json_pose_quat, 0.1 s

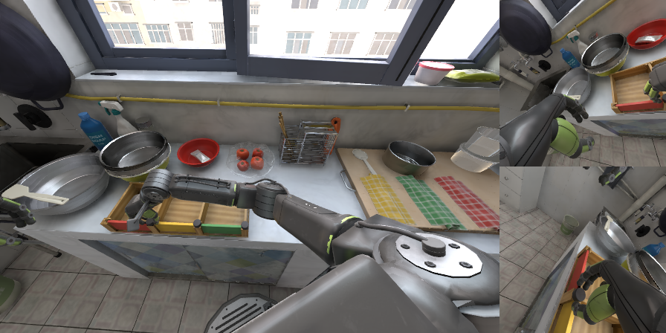R 484 163 83, 0 1 -100, 55 84 1, 30, tips 15 24 124, 24 69 125, 6 69 125, -10 41 66, -22 39 59. L 464 373 242, 0 0 -100, -100 -3 0, 34, tips 15 -22 125, 24 -71 126, 6 -71 126, -10 -40 66, -21 -39 60. Base. Head -25 45. Camera 96 -31 614, 64 -30 -71, -42 -91 0
{"right": {"position": [0.484, 0.163, 0.083], "rotation": [0.001, 0.284, 0.959, 0.007], "gripper": 0.030, "thumb": [0.015, 0.024, 0.124], "index": [0.024, 0.069, 0.125], "middle": [0.006, 0.069, 0.125], "ring": [-0.010, 0.041, 0.066], "little": [-0.022, 0.039, 0.059]}, "left": {"position": [0.464, 0.373, 0.242], "rotation": [0.001, -0.718, 0.696, -0.001], "gripper": 0.034, "thumb": [0.015, -0.022, 0.125], "index": [0.024, -0.071, 0.126], "middle": [0.006, -0.071, 0.126], "ring": [-0.010, -0.040, 0.066], "little": [-0.021, -0.039, 0.060]}, "base": [0.000, 0.000, 0.000], "head": [-0.435, 0.786]}

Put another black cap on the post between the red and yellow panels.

{"right": {"gripper": 0.023, "thumb": [0.015, 0.029, 0.124], "index": [0.024, 0.064, 0.125], "middle": [0.006, 0.064, 0.125], "little": [-0.021, 0.039, 0.059]}, "left": {"index": [0.024, -0.070, 0.126]}}
